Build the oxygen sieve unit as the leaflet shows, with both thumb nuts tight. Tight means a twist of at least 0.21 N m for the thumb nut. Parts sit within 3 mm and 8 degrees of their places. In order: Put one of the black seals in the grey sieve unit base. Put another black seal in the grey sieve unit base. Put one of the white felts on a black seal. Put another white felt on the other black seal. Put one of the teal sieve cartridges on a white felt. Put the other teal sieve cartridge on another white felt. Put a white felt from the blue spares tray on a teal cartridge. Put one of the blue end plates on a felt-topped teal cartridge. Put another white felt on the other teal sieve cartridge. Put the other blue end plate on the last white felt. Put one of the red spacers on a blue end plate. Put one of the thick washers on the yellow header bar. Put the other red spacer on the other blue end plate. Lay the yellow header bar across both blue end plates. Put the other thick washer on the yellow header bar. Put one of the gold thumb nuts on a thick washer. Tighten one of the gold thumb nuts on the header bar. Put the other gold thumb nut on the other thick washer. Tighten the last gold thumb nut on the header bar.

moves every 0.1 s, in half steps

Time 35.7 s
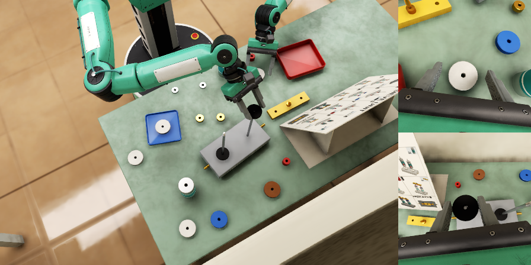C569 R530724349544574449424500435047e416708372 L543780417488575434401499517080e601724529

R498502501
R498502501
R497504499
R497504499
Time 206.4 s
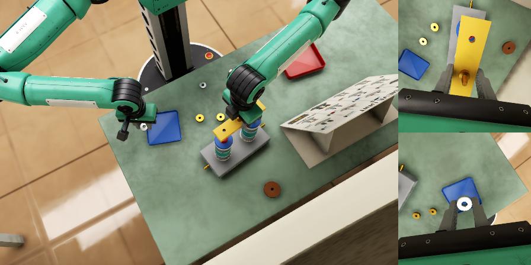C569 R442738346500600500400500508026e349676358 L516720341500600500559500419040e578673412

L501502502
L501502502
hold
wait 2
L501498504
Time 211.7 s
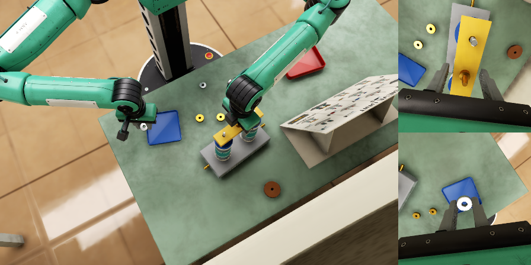C569 R442738346500600500400500508026e349677358 L516733342500600500559500419056e578680413

L499478503
L501462504
L500450507
L500436507
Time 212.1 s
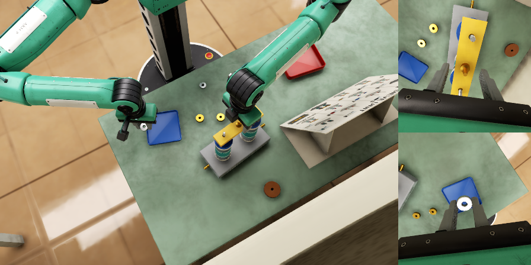C569 R442738346500600500400500508026e349676358 L516725342500600500559500419056e578676412

L498432516500502500500
L495446535500504500500
L490468557500508500500
L488490576500512500500
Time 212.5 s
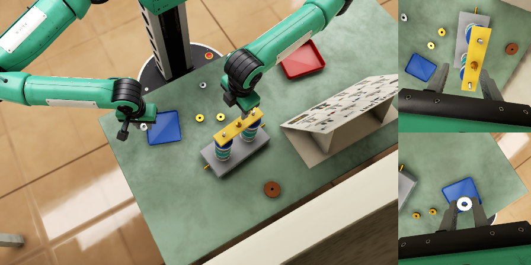C569 R442738346500600500400500508026e349677358 L514716351500600499556499417056e581671414

L491504586501514502500
R504494499500504500500 L491510590501514502500
R509490496500508500500 L493512589502514499500
R515484490500512500500 L488516586502514499500
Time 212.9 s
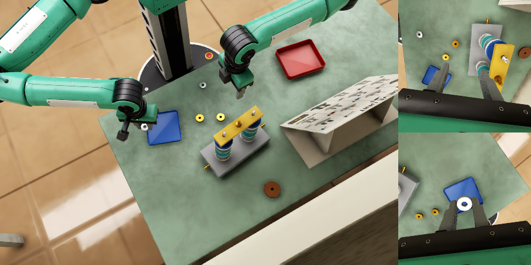C569 R443737345500600500401500512026e350677357 L513718369500600499547499412056e589673420

R520478484500516500500 L481520583501514502500
R528472481500522500500 L475530577501514502500
R533468478498528501500 L473538574500514500500
R537464473498530501500 L468546570502514499500
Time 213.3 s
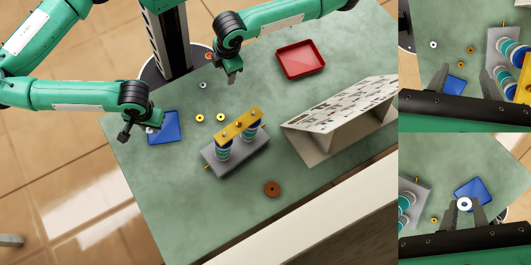C569 R448732341500600500404500527026e355677353 L508724383500600499539499408056e592677423

R539462471500530500500 L466550567502514499500
R537464473500530500500 L464556561501514502500
R538468474499530498500 L463560556501514502500
R540470480497530499500 L462558555500512500500
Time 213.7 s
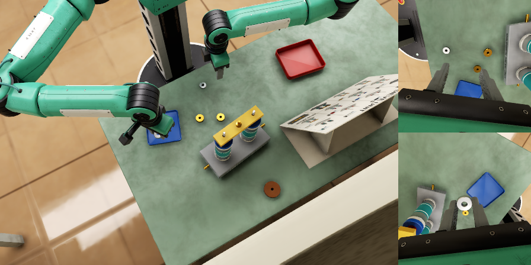C569 R457724334501600500413500550026e364676347 L500737397500600500528500404056e590685423

R543472485498530501500e545490474 L459558554500512500500
R545476491500530500500 L459562550500514500500
R547480495500530500500 L464568544500512500500
R548482496500530500500 L470572535500510500500
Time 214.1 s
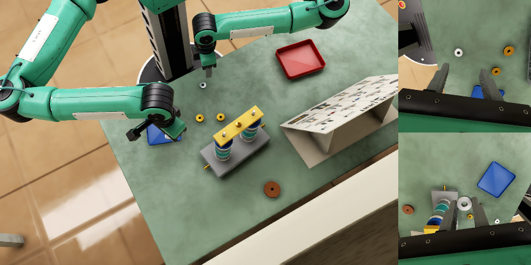C569 R466720331500600500427500568026e373674342 L492751406500600500519500402056e584694420

R550482500499530498500 L479574522498508501500
R553484503499530498500 L485576513498506501500
R551486504500530500500 L490574510501504502500
R550488502500530500500 L493568507
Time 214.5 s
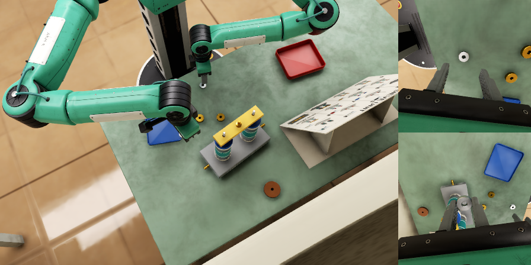C569 R477717331500600500444500583026e384674338 L488767409500600501515501401056e580703421

R548488499500530500500 L494558506
R550486500500528500500 L498548504
R553484503499528498500 L498536501
R553482503497530499500 L498526501
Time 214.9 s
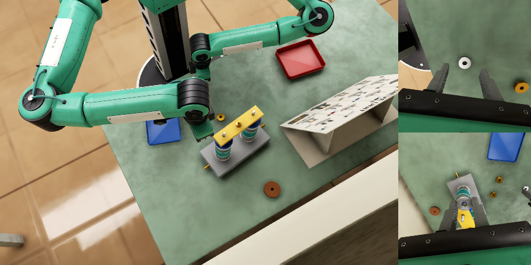C569 R486715330500600500460500592026e394674335 L488777409500600501515501401056e579709423

R551484504498530501500 L498514501
R553492507500528500500
R557502512500526500500 L499500503
R553510515499522498500
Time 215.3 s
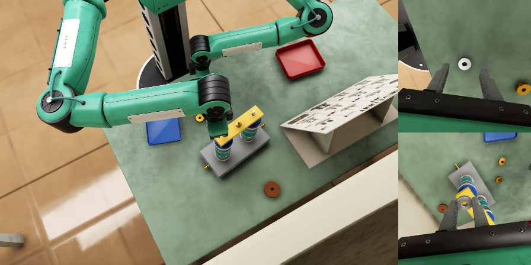C569 R499714332500600500482500598026e406673334 L487779409499600500515501401056e578710424

R547516516499518498500
R531520510500512500500
R517522508500508500500
R505518504
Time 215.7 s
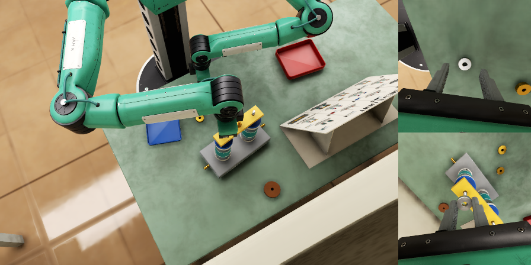C569 R505718333500600500491500600026e412675333 L487779409499600500515501401056e578710423

R502512503e504500499
R501508502
R502506503
R502506503
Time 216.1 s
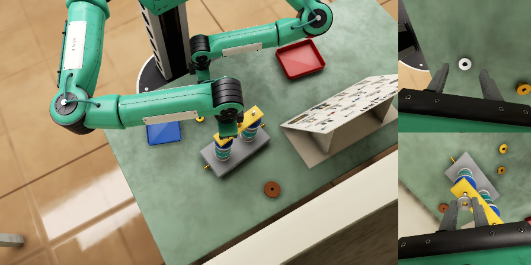C569 R505721333500600500490500600026e412676333 L487779409499600500515501401056e578711423

R501506504
L501500502
R501500504
R502500503
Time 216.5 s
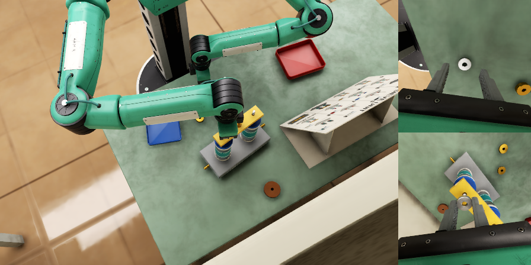C569 R505722334500600500490500600026e413676333 L488779409499600500515501401056e578710423

hold
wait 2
R499500503
R499504503
R498506501
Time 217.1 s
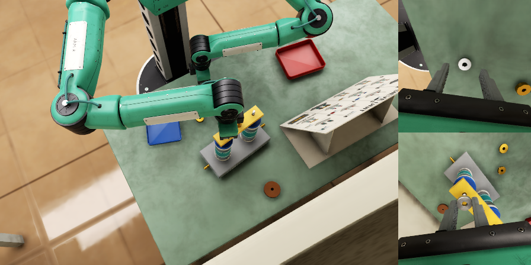C569 R505722334500600500490500600026e413676333 L488779409499600500515501401056e578711423

R499508503
R499508503
R499508503
R499508503
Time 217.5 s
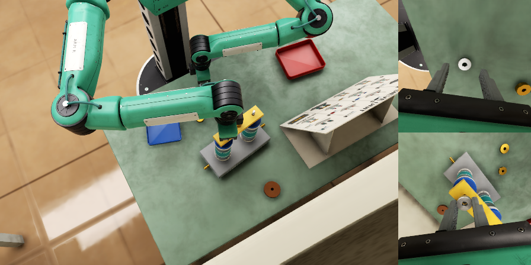C569 R505724333500600500490500600026e412677333 L488779409499600500515501401056e578711423

R499508503
R499508503
R501508502
R501508502
